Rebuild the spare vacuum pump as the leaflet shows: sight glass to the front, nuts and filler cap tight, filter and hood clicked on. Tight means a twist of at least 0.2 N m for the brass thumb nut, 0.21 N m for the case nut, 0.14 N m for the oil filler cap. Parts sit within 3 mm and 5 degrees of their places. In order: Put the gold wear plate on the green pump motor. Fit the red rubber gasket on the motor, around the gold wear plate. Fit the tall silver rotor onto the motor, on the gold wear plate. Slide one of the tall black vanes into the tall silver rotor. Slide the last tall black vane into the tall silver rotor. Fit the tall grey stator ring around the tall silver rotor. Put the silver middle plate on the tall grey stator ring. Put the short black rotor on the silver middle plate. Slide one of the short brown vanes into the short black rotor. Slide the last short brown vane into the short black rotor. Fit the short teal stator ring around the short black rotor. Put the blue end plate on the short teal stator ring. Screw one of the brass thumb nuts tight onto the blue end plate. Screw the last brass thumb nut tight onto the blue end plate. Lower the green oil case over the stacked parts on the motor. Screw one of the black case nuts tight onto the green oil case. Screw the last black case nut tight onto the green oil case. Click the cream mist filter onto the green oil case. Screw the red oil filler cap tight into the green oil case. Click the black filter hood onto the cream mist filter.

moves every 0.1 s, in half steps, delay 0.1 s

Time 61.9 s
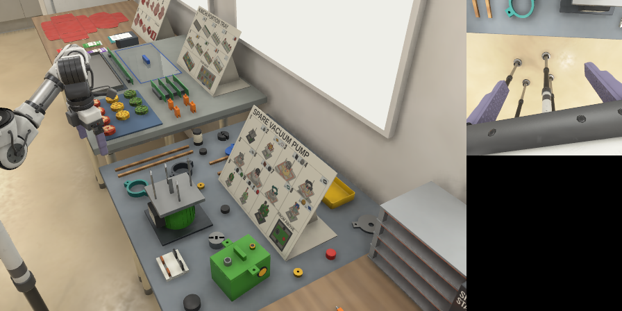C537 R394671490500600500569500428110e361640569

hold
R500496500
R500486500e500486500
R500472500e500470500
R500458500e500458500
R500450500e499454498
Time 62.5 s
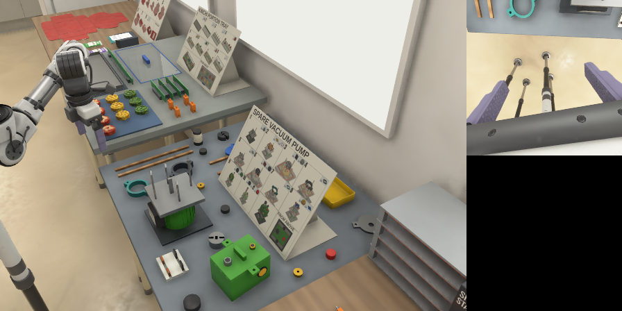C537 R394666490500600500569500428110e361637569

R500450500e500456497
R500456500e502460499
R500460500e500460500
R500460500e500460500
R500460500e500460500
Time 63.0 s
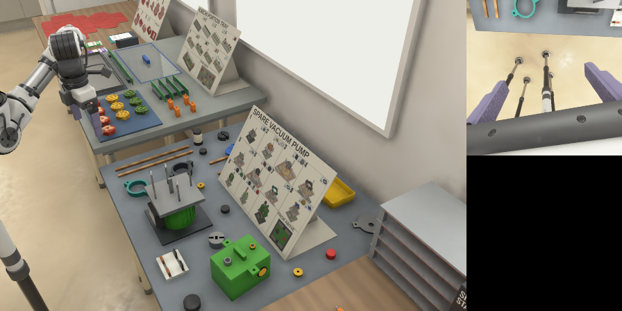C537 R394654490500600500569500428110e361625569

R500462500e500460500
R500462500e500460500
R500462500e500460500
R500460500e500460500
R500462500e500462500
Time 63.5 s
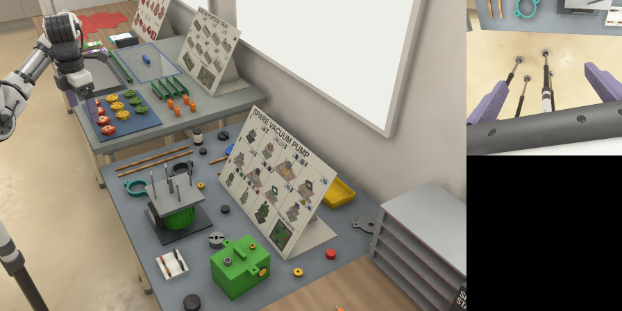C537 R394643490500600500569500428110e361615569

R500474500e500466503
R500488500
hold
hold
hold
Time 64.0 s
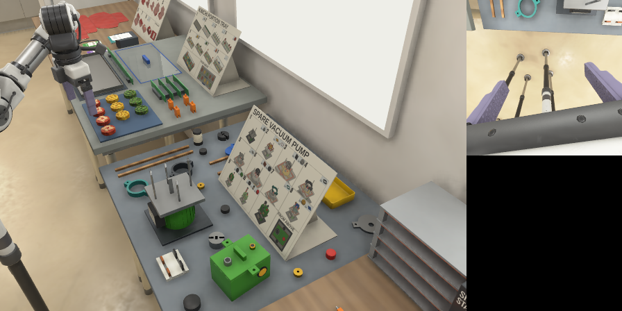C537 R394639490500600500569500428110e361608569

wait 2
R500500500 B503497499
B509492496
B516486493
B522479490
B527474487
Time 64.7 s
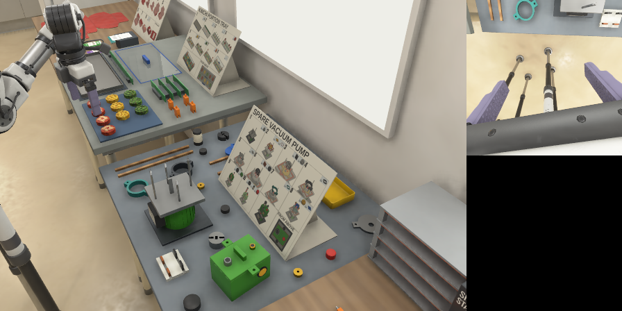C537 R399638489500600500568500427110e367608568

B532469484
B537465482
B541462481
B543460480
B544458480
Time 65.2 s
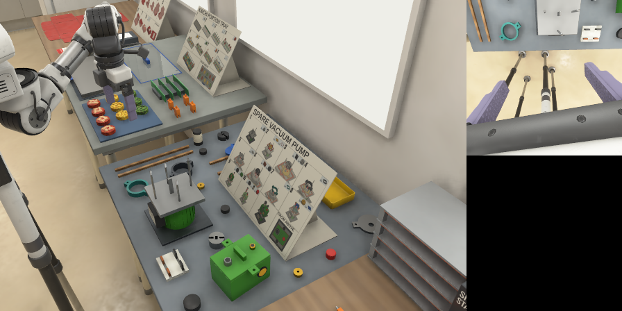C537 R426638481500600500564500423110e399608563

B544458480
B543458480
B541460480
B539463481
B535467483
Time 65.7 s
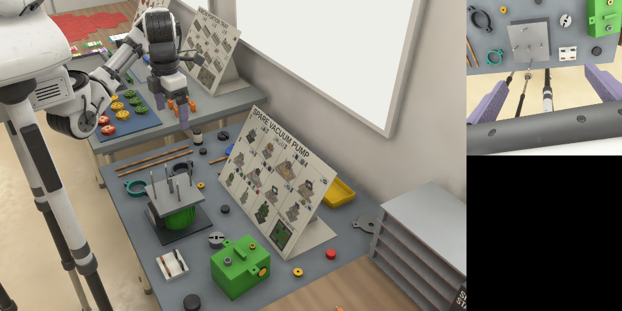C537 R461639469500600500558500418110e440608553

B531471486
B526476488
B520481490
B513487493
B506494497
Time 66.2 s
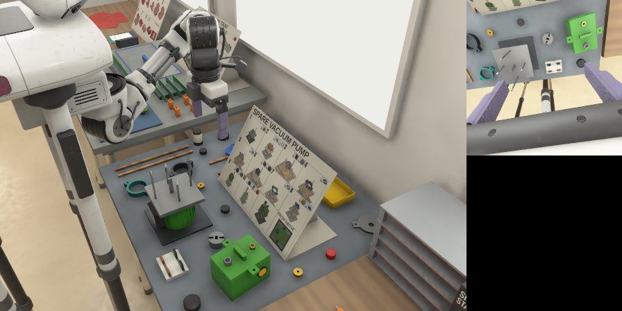C537 R483639460500600500553500415110e466608544

hold
hold
hold
hold
hold
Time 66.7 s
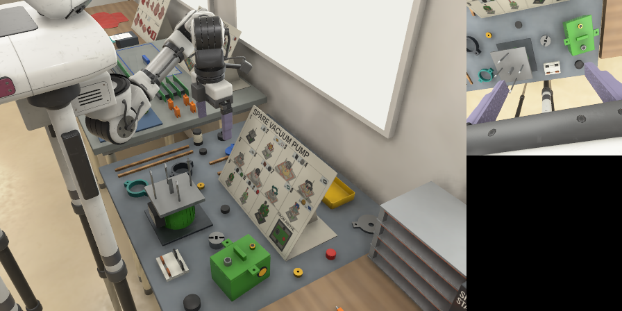C537 R484638459500600500553500415110e469608543

hold
R501500502500500500482
R511504512500496500500
R525508524500492500500
R540514543500486500500
R552518556500478500500
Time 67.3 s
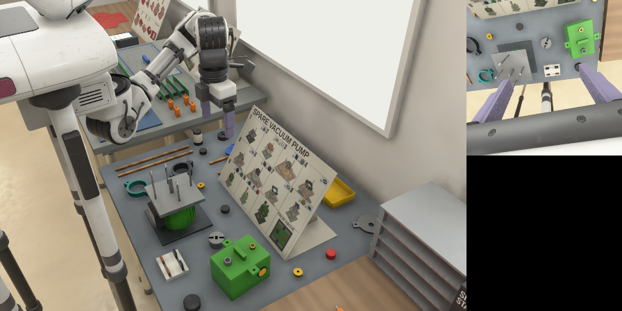C537 R487639461500600500555500417092e468609545

R560520563500472500500e459504532
R564522565500468500500e448486527
R560520563502466499500
R556520561502466499500
R553518558499466498500
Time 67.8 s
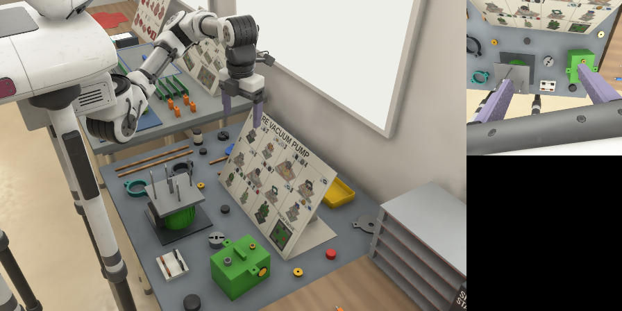C537 R503645478499600500575500434092e458611552

R551516555499466498500
R547514552502466499500
R546516551502466499500
R544518552502466499500
R543518553500466500500
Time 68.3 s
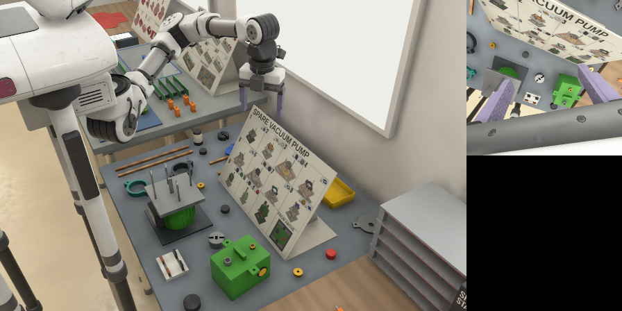C537 R516649492500600500592500461092e455613555

R544516552500466500500
R546516551500466500500
R546516551502466499500
R545516554502466499500
R545516556502466499500
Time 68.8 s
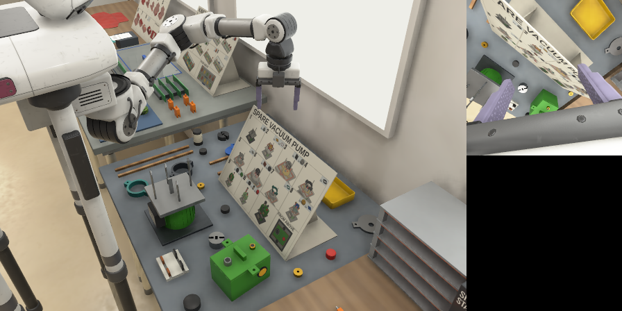C537 R529654507499600500600501493092e455614555

R543518558499466498500
R546520561499466498500
R548520564502466499500
R550518567502468499500
R549520573502468499500
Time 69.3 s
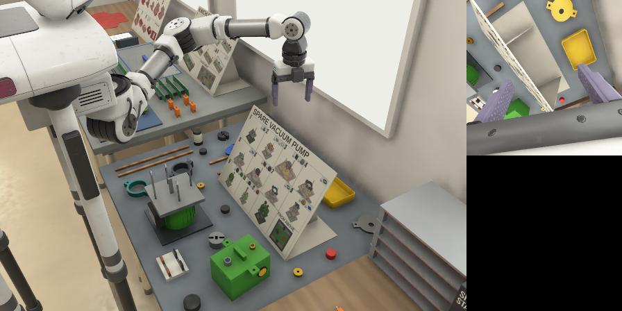C537 R541659523500600500597500525092e458617554

R549530576500470500500
R547544570500474500500
R539564555502484499500
R529580538502492499500
R517592520
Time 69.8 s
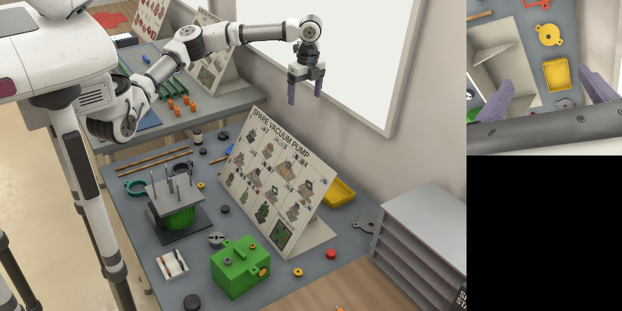C537 R554669541499600500588501548092e465623552

R506596505
R501594502
R498586501
R498566501
R498546501
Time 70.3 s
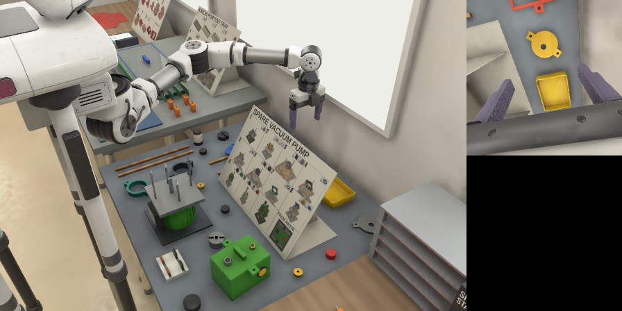C537 R556694544500600500587500549092e466635554

R497522500
R499508498
hold
hold
Re497490502
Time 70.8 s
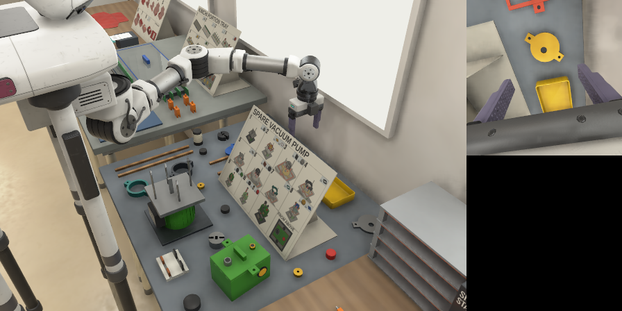C537 R555701544500600500587500549092e466638555

Re499464496
Re504438488
Re506428481
Re508430477
Re510432473
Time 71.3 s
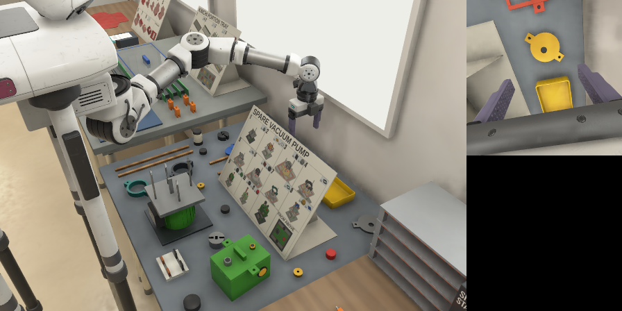C537 R555701544500600500587500549092e467627552

Re512438469
Re513444464
Re515448460
Re517452458
Re519454457
